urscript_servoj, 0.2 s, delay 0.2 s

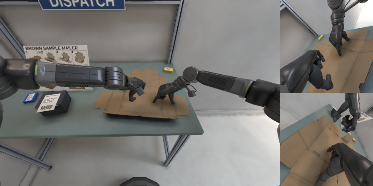R joints 89 42 -101 81 124 -52 -61, 517 -143 13, 1 4 -100, 9 99 4, 73, tips 14 -17 120, 15 100 125, 6 43 75, -10 40 66, -21 38 60. L joints 105 29 -110 107 60 -45 59, 499 2 89, 9 -6 -99, -80 59 -10, 30, tips 16 -16 107, 16 -78 107, 6 -44 75, -10 -40 66, -22 -39 60. Torso joints 292. Base. Head -1 42. Camera 94 -2 506, 71 -1 -70, -1 -100 0
servoj([1.5602, 0.7281, -1.7662, 1.4117, 2.1655, -0.9049, -1.0639]) # right
rq_move(60) # right
set_thumb([0.014, -0.017, 0.120]) # right
set_index([0.015, 0.100, 0.125]) # right
set_middle([0.006, 0.043, 0.075]) # right
set_ring([-0.010, 0.040, 0.066]) # right
set_little([-0.021, 0.038, 0.060]) # right
servoj([1.8398, 0.5010, -1.9114, 1.8614, 1.0486, -0.7837, 1.0240]) # left
rq_move(175) # left
set_thumb([0.016, -0.016, 0.107]) # left
set_index([0.016, -0.078, 0.107]) # left
set_middle([0.006, -0.044, 0.075]) # left
set_ring([-0.010, -0.040, 0.066]) # left
set_little([-0.022, -0.039, 0.060]) # left
set_torso([0.292])
set_base([0.000, 0.000, 0.0000])
set_head([-0.0142, 0.7351])

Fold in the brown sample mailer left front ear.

servoj([1.5551, 0.7117, -1.7904, 1.4037, 2.1419, -0.9068, -1.0530]) # right
rq_move(99) # right
set_thumb([0.015, -0.015, 0.120]) # right
set_index([0.017, 0.092, 0.127]) # right
set_middle([0.006, 0.044, 0.075]) # right
servoj([1.7841, 0.3605, -1.8680, 2.0947, 0.8084, -1.1679, 1.5629]) # left
set_thumb([0.015, -0.016, 0.106]) # left
set_middle([0.006, -0.043, 0.074]) # left
set_little([-0.021, -0.039, 0.059]) # left
set_torso([0.293])
set_base([0.000, 0.000, 0.0003])
set_head([-0.0152, 0.7345])
